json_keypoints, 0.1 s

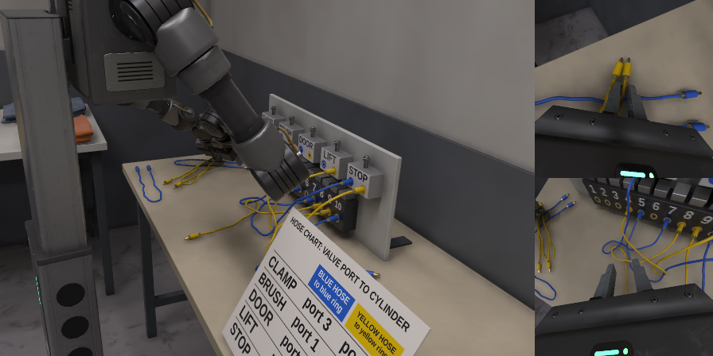R 399 21 196, 56 32 -76, 50 -87 0, 30. L 556 539 23, 47 44 -77, 68 -74 0, 14. Base. Camera -240 -1161 687, 48 80 -37, 86 -51 3
{"right": {"points": [332.2, -18.4, 287.2, 386.8, 42.1, 195.7, 411.6, -0.9, 195.5]}, "left": {"points": [498.9, 486.5, 114.8, 566.9, 526.6, 22.9, 544.2, 551.4, 23.0]}, "base": [0.0, 0.0, 0.000]}

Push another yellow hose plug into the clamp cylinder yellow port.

{"right": {"points": [332.6, -18.3, 287.2, 387.1, 42.2, 195.6, 411.9, -0.8, 195.4]}, "left": {"points": [499.3, 486.9, 116.5, 562.7, 531.9, 24.6, 549.2, 546.7, 24.7]}}
